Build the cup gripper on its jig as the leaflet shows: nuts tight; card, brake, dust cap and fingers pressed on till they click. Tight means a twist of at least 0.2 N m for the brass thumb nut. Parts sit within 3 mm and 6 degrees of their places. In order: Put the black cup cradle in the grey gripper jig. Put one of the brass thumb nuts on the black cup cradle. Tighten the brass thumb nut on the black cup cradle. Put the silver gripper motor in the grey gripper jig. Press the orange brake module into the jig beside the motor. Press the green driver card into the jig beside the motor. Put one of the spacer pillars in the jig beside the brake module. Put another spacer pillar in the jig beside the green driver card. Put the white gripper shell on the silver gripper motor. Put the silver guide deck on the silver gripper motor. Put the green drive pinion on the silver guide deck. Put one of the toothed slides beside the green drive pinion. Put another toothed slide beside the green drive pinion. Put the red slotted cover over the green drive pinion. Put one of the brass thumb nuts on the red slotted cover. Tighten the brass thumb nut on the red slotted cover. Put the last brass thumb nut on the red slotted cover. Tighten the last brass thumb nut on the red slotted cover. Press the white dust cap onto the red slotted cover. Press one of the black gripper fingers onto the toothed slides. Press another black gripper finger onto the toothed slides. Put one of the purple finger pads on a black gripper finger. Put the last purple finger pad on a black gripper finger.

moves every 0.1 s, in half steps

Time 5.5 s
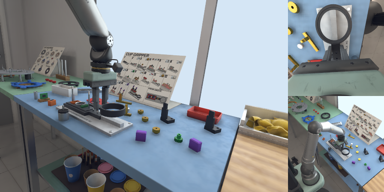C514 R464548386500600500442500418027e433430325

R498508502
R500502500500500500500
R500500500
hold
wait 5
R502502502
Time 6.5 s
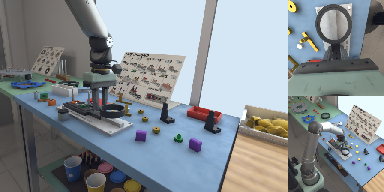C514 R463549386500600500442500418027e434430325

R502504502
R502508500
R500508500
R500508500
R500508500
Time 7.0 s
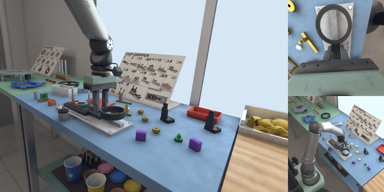C514 R464551386500600500442500418027e434431327

R500510500
R500508500
R500508500
R500510500
R500510500
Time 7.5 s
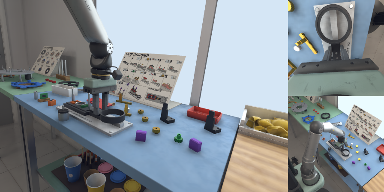C514 R464554386500600500442500418027e435431328

R500506500
hold
hold
R500500500500500500510
R500500500500500500509
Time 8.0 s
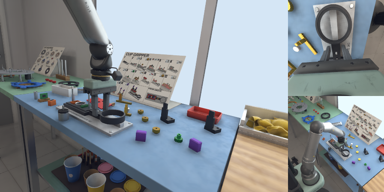C514 R464554386500600500442500418037e435432329

hold
hold
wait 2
R500480500
R506462500500494500508
R526458502500474500500
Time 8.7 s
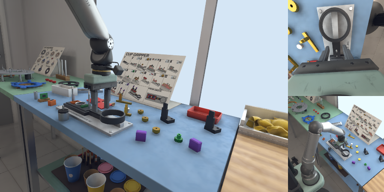C514 R465549386500600500446500416044e434430326

R550466506500454500500
R566480507500442500500
R569492510500436500500
R569502510500434500500
R570506508500434500500
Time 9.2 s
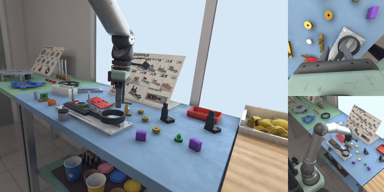C514 R483545389499600500502500400044e443433326

R570512508500434498500
R570516508500434498500
R567522510500436500500
R564526507500440500500
R552524506500452500500
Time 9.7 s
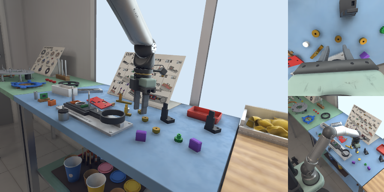C514 R500550391500600500554500416044e457441330

R538518505500466500500
R522510504500480498500
R508504501502492498500
hold
R500500500500498500500
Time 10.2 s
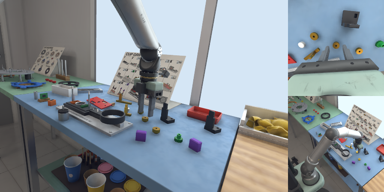C514 R506553391500600500569500427044e462444330

hold
hold
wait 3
R500512500
R502524500
R502528500
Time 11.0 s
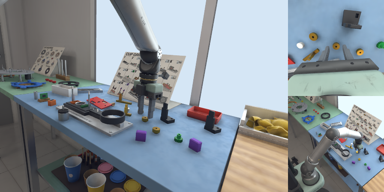C514 R506554391500600500569500428044e463445331

R500524500
R500514500
R500506500
hold
hold
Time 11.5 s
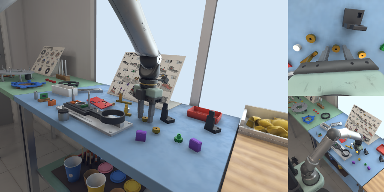C514 R506559391500600500569500428044e464446332

R500500500500500500460
R500500500500500500460
R500500500500500500468
hold
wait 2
R494480500500492500500
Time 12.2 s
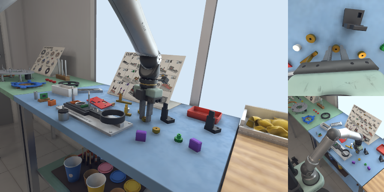C514 R506558391500600500570500428025e464446332

R488462499500480500500
R476456498500460500500
R464462497500440502500e491478469
R458464497500432502500e491478469
R458466497500430500500e486480473
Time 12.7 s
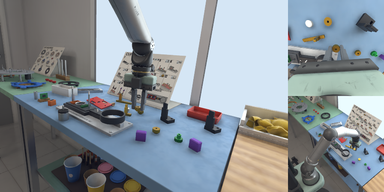C514 R498548391500600500593500464025e460440325

R458468499500430500500
R458470497500432500500
R460480497500430500500
R458492499500430500500
R458498499500432500500
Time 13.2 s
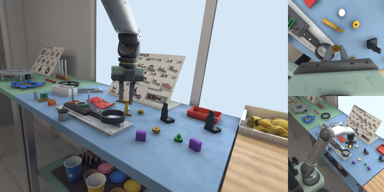C514 R485542390500600500593500537025e456436319

R458498499500430500500
R458500497500430502500
R460502497500432502500
R458502497500432500500
R458502499500430500500
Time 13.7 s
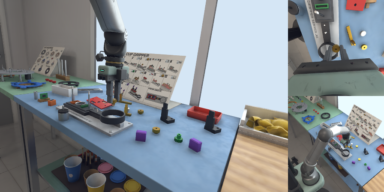C514 R473542389500600500549500587025e455434316

R458502499500430500500e507500489
R458502497500432500500
R458502497500432500500
R460506499500434502500
R470518498500448502500
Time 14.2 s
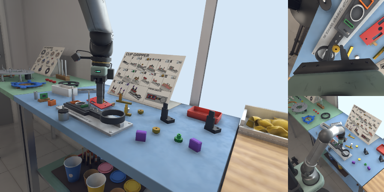C514 R462544389500600500486500599025e457434314

R480526498500466500500
R490520501502482500500
R496510500
R500504498500500500500
hold
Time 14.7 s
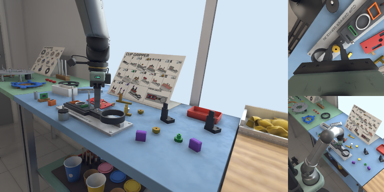C514 R460548389500600500475500597025e459436315

hold
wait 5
R502502502
R502504502
R500506502
R500506500
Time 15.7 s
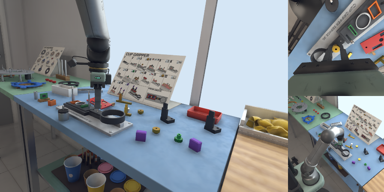C514 R460548389500600500475500597025e459436316

R500508500
R500508500
R500508500
R500506500
hold
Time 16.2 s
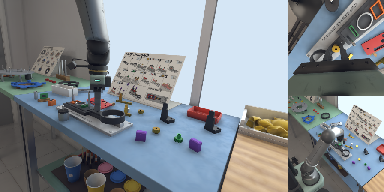C514 R460550389500600500475500597025e460437317

hold
R502500502500522500500
R502500502500550500500
R502500502500576500500
R502502502500596500500
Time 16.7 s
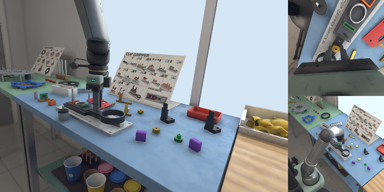C514 R460550389499600500509500600025e457435318

R502502502500604500500
R502502502498606500500
R502502502498608500500
R502502502498608500500
R502502502498606500500
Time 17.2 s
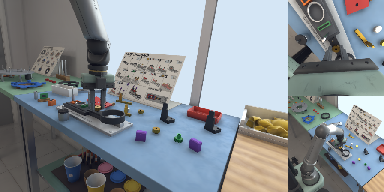C514 R460550389499600500585501553025e448433322

R502502502500608500500
R502502502500608498500
R502502502500608500500
R502502502500606500500
R502502502500606500500e485498509
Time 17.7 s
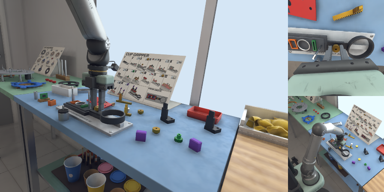C514 R460550389499600500589501455025e441431324

R502502502500608500500
R502502502498608500500
R502502502498608500500
R502502502500608498500
R502502502500606498500
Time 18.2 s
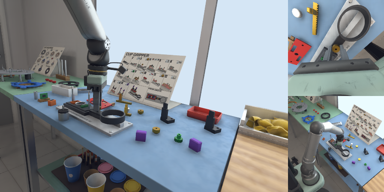C514 R460551389499600500497500400025e436431327

R502502502500606500500
R502502500498608500500
R502502500498604500500
R502502500498584500500
R502502500498558500510
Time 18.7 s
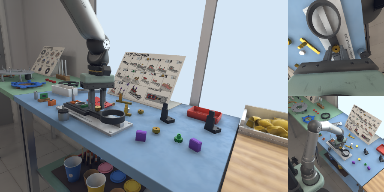C514 R460551389499600500417500444025e430431329

R502502500500512500508
R500502500500466500500
R500500500500432500500
R500500500500410500500
R500500500500402500500e523500490
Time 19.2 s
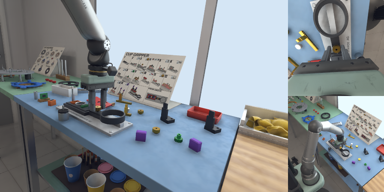C514 R460551389500600500443500418033e432431329

R500500500500400500500
R502500500500400500500
R500500500500400500500
R500500500500400500500
R500500500500402500500
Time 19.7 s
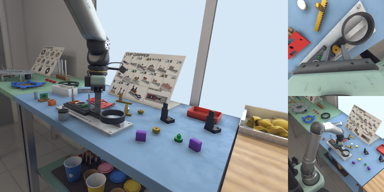C514 R461551389500600500536500407033e438431326

R500500500500402500500
R500500500500400502500
R500500500500400502500
R500500500502400500500
R498500500502400500500
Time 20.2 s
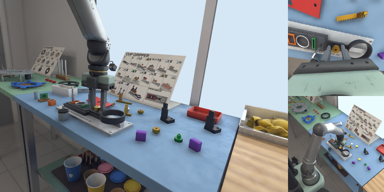C514 R460551389500600500597500477033e443432324

R500500500500400500500e527506488
R502500500500402500500
R502500500500402500500
R498500500500400500500
R500500500500400500500
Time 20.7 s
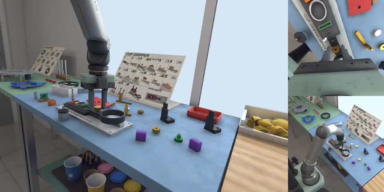C514 R461551389500600500580500559033e450433321

R500500500500400500500
R500500500502400500500
R500500500502402500500
R500500500500404500500e539514487
R500500500500422500500
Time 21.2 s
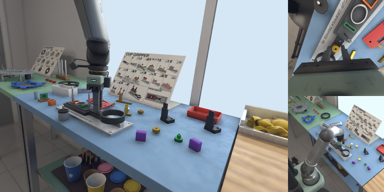C514 R460551389500600500488500599033e459436318

R500502500500446500500
R498502500500470500500
R500500500
hold
hold
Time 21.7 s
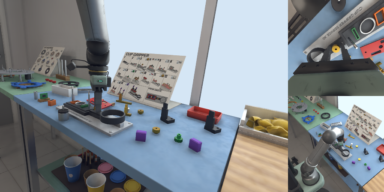C514 R460551389500600500462500593033e462438317

R500500500500522500467
R500500500500548500500
R500500500500572500500
R500500500500590500500
R500500500500598500500
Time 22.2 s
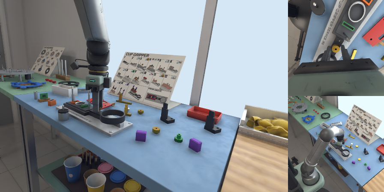C514 R460551389500600500514500599033e456435319

R500500500500598500500
R502500502500598500500
R502500502498600500500
R502500502498600500500
R502500502500600500500
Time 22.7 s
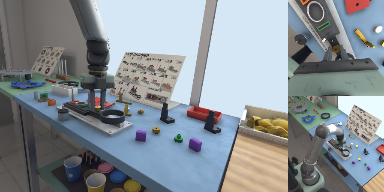C514 R460551389500600500589501545025e448433322

R502500502500600500500
R502500502500600500500
R502500502500600500500
R502500502500600500500
R502500502500600498500
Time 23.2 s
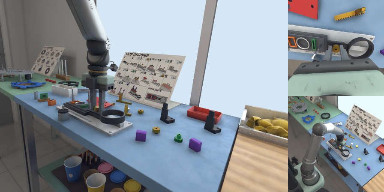C514 R460551389499600500592501460025e441431325

R502500502500598498500
R502500502500598500500e487500507
R502500502500600500500
R502500502498600500500
R502500502498600500500
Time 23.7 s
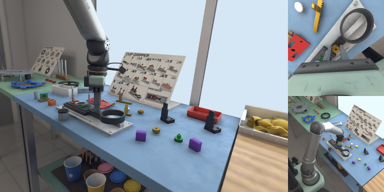C514 R460551389499600500519500402025e436431327

R502500502500600498500
R502500502500600498500
R502500500500598500500
R502500500500596500500
R502500500498578500500
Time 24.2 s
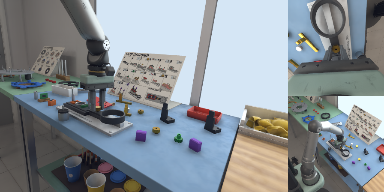C514 R460551389499600500424500435024e431431329

R502500500498552500510
R502500500500508500508
R500502500500464500500
R500502500500430500500
R500500500500410500500
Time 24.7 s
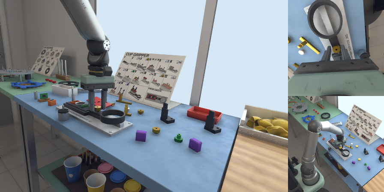C514 R460551389500600500429500429032e431431329

R500500500500402500500
R500500500500400500500
R500500500500400500500e525502488
R500500500500400500500
R500500500500402500500
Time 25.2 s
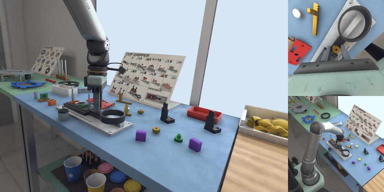C514 R460551389500600500508500400032e437431327

R498500500500400500500
R500500498500400502500
R502500500500400502500
R500500502500400500500
R498500500500400500500
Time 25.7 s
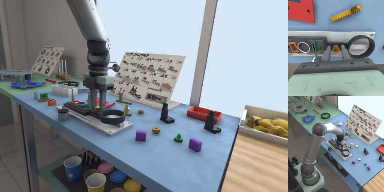C514 R460551389500600500591500459032e442432324

R500500500500402500500
R502500500502402500500
R500500500502400500500
R500500498500400500500
R500500500500400500500e531508489
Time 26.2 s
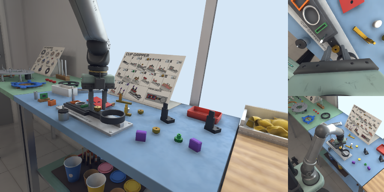C514 R460551389500600500586500551032e448433322

R500498500500400500500
R500500500500400500500
R500500500500402500500
R500500500500402500500
R500500500502404500500
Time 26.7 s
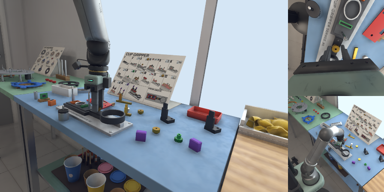C514 R461551389500600500516500599032e457436319

R500500500502422500500
R500500500500444500500
R500500500500470500500
hold
hold
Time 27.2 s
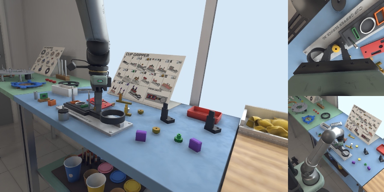C514 R461551389500600500462500593032e461437317

hold
R500500500500522500468
R500500500500548500500
R500500500498572500500
R500500500498590500500
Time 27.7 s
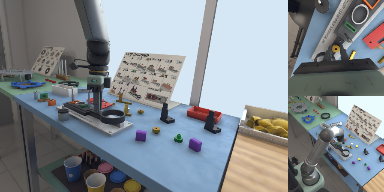C514 R461551389500600500495500600025e457436318

R500500502500598500500
R500500502500600500500
R500500502500600500500
R500500502500600500500e479494510
R500500504500598500500
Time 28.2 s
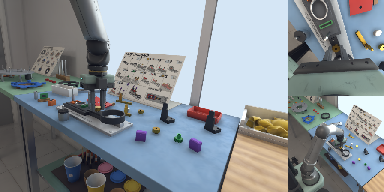C514 R460551388500600500585500553025e449433321

R500500504500598500500
R500500504500600500500
R502500504500600500500
R502500504500600500500
R502500504500600500500
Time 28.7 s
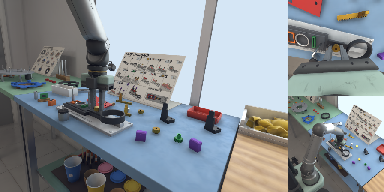C514 R460551388500600500592500460025e442432324

R502500504500600500500
R504500504500600500500
R504500504500600500500
R504500502500600498500
R504500502500598498500
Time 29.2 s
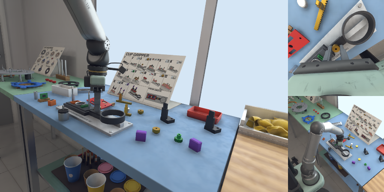C514 R460551389499600500529500404025e437431327

R504500502500600498500
R504500502498600498500
R504500500498600500500e489502507
R504500500498600500500
R504500500498596498500
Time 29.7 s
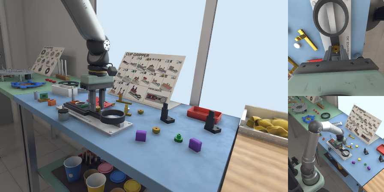C514 R460551389499600500430500428025e432431329

R504500500498578498500
R504500500500552500510
R504500500500508500508
R502500498500464500500
R500502498500430500500
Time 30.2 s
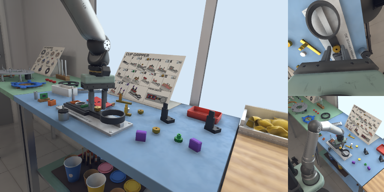C514 R461551389499600500419500442033e431431329

R500500500500410500500
R500500500500402500500
R500500500500400500500
R500500500500400500500
R500500500500400500500
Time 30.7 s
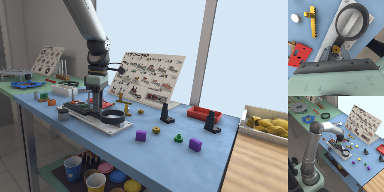C514 R461551389500600500508500400033e435431327

R500500500500400500500
R500502500500400500500
R500502500500402500500
R500500500500402500500e525502488
R500498500500400500500
